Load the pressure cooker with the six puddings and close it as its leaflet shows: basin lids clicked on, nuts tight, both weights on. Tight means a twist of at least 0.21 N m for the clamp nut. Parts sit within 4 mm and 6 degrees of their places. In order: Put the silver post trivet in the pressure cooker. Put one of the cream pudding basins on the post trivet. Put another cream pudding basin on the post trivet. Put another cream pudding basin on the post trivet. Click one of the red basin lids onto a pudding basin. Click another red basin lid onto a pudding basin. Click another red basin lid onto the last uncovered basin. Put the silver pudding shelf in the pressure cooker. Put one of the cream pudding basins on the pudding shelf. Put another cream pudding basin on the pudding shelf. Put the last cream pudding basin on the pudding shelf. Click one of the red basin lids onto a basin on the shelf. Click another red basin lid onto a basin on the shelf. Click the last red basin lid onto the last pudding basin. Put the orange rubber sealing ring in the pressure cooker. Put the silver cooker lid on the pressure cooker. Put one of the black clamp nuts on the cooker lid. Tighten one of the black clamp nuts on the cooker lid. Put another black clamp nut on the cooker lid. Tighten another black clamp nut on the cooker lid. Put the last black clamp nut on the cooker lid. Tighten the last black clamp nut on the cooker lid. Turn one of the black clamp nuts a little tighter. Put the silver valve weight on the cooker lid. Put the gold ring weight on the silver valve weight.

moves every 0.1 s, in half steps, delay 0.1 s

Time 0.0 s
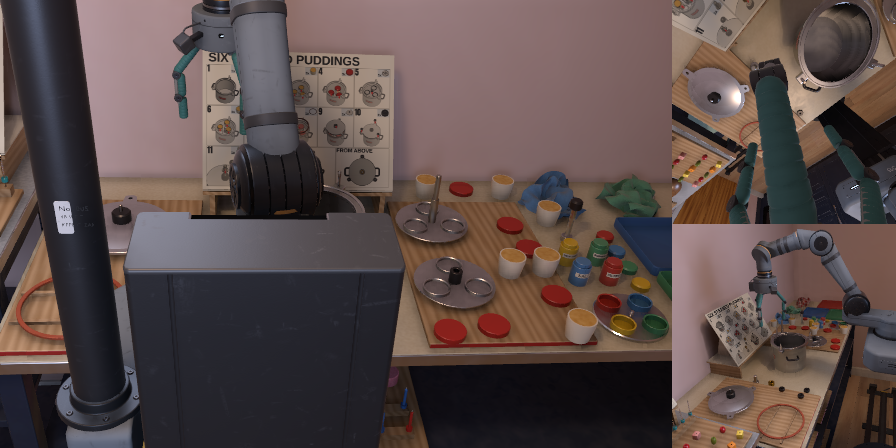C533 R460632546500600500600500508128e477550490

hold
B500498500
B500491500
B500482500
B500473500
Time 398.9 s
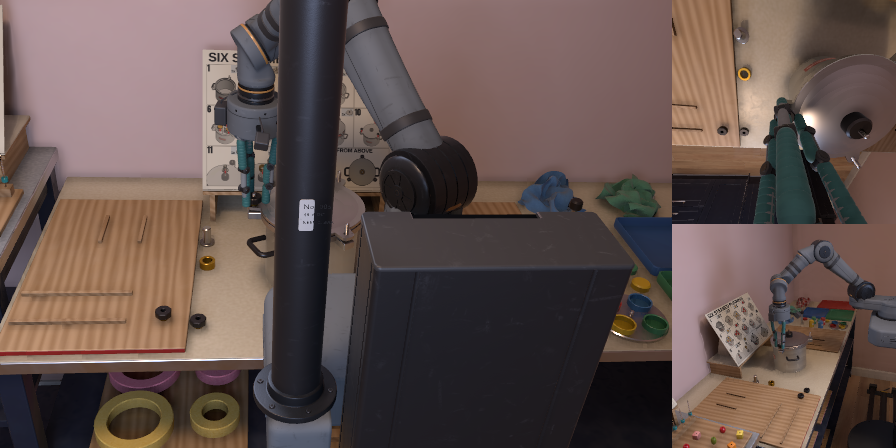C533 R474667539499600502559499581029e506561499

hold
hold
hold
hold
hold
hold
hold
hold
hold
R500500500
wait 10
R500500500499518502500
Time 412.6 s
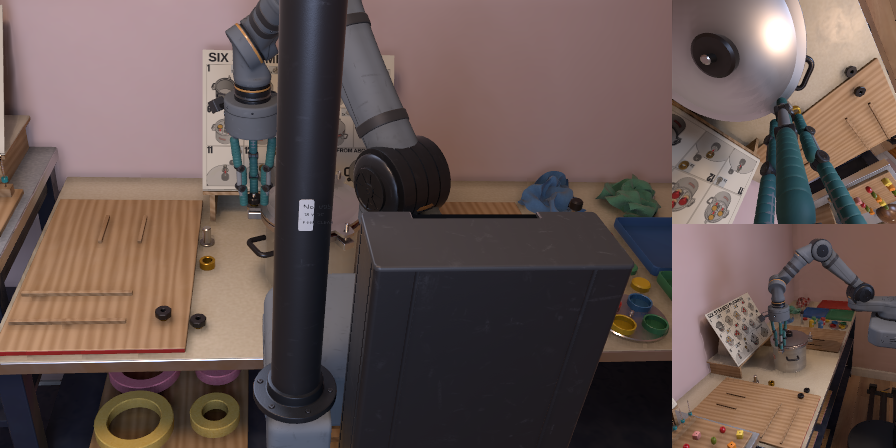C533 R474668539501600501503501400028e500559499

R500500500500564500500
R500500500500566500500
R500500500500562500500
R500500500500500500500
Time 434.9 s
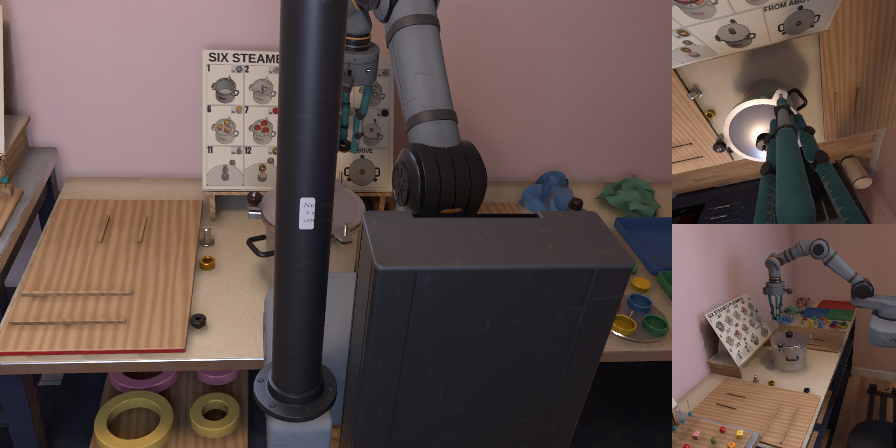C533 R516651565500600500582500557028e530561509

R501516498
hold
hold
hold
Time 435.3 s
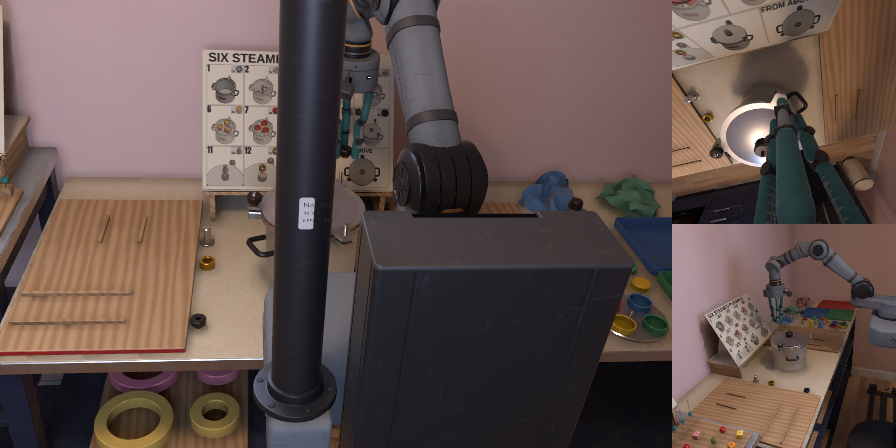C533 R517654565500600501582500557028e530562510

R496510500
R494520499
R492526498
R492526498
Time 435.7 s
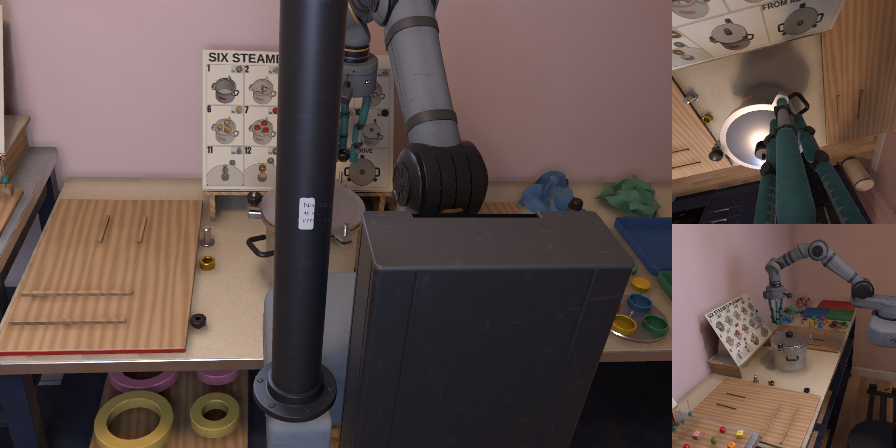C533 R516657565500600501582500557028e530563511

R496522498
R498516499
R500508500
hold
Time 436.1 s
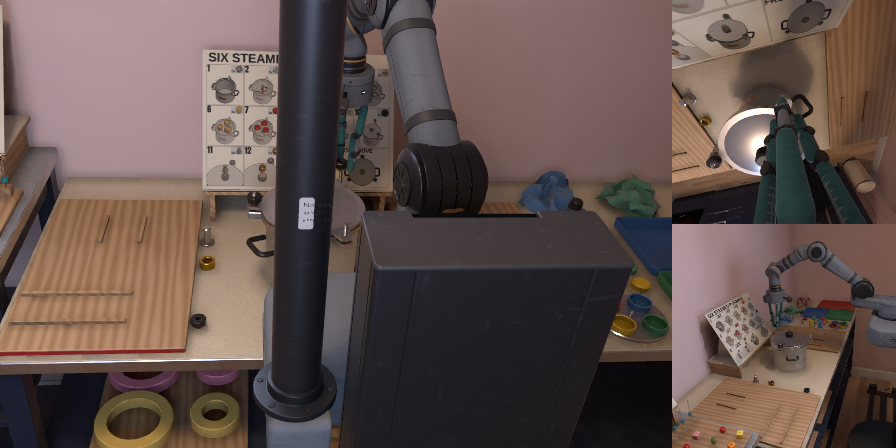C533 R515661565500600501582500557028e529564512

R500500500
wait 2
R503502499
hold
R503504499
hold
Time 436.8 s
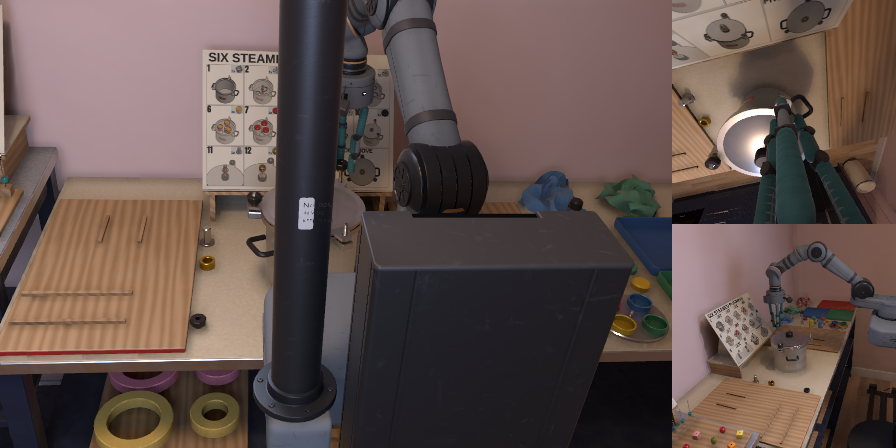C533 R515662565500600501582500557028e529564512

R500504500
R500504500
R500504500
R500504500
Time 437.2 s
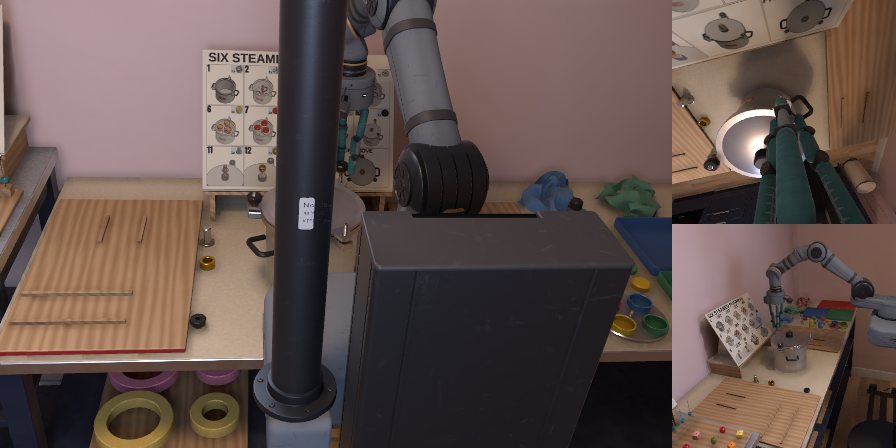C533 R515663565500600501582500557028e529565512

R498506499
R498506499
R498504499
R497504501
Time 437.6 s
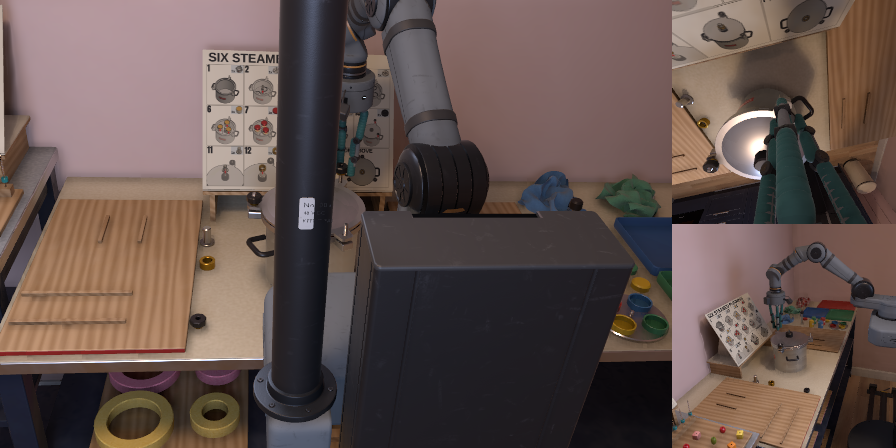C533 R515664565500600501582500557028e529565512

R499504502
R500504500
R500504500
R500506500
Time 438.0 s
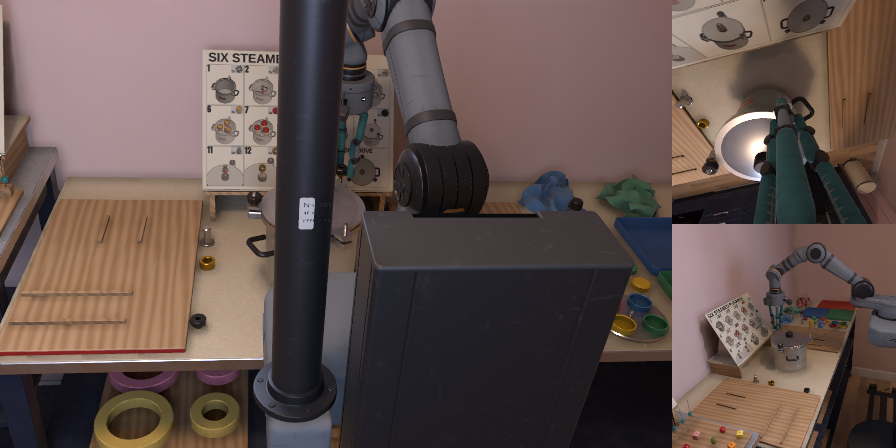C533 R515665565500600501582500557028e529566513

R500506500
R500506500
R501504498
R501502498
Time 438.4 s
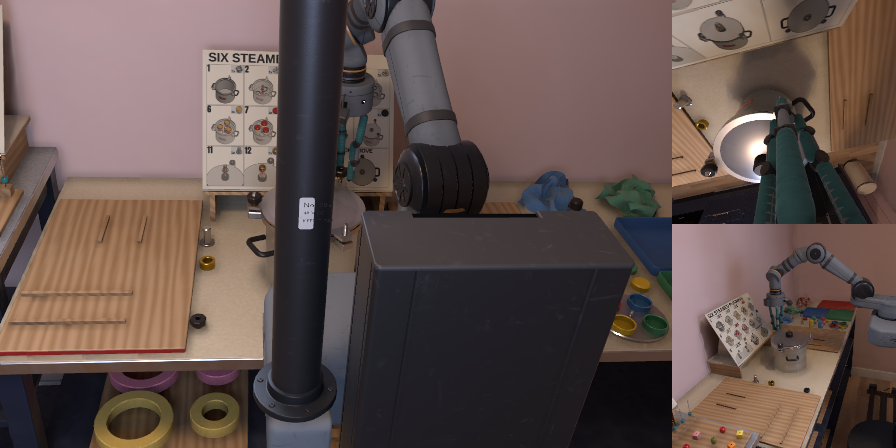C533 R515666565500600501582500557028e529566513

R500502500
R500504500
R500504500
R500504500
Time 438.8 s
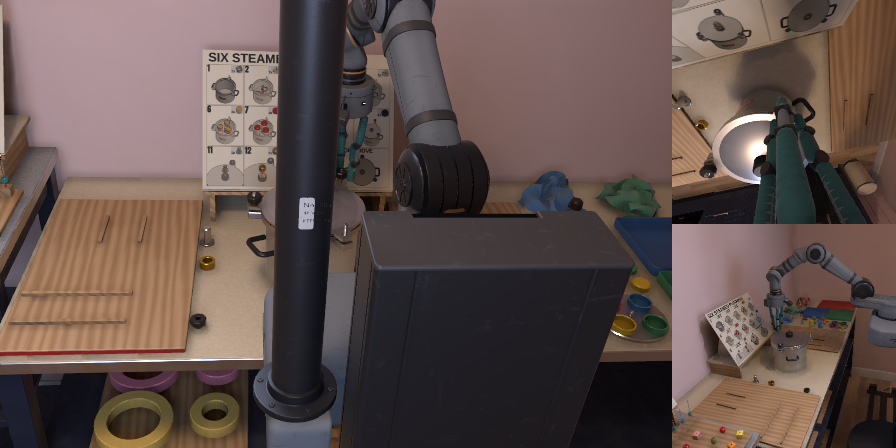C533 R515667565500600501582500557028e529566513

hold
R500504500
R500504500
R500500500
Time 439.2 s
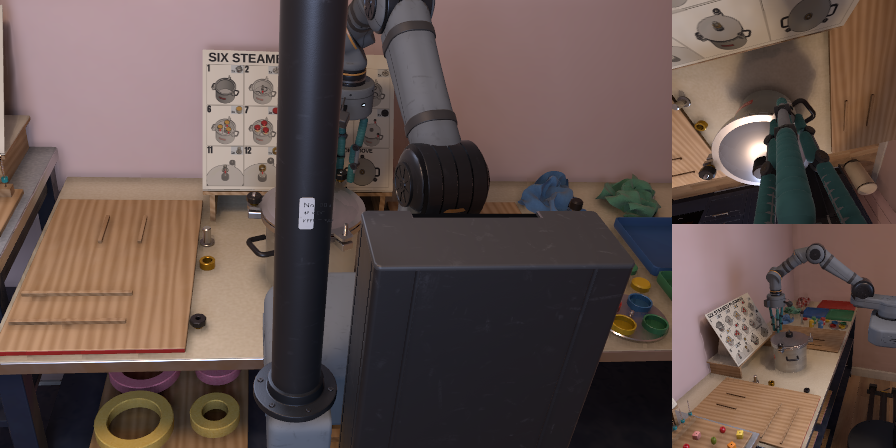C533 R515667565500600501582500557028e529567514

hold
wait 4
R500500500499500502490
hold
hold
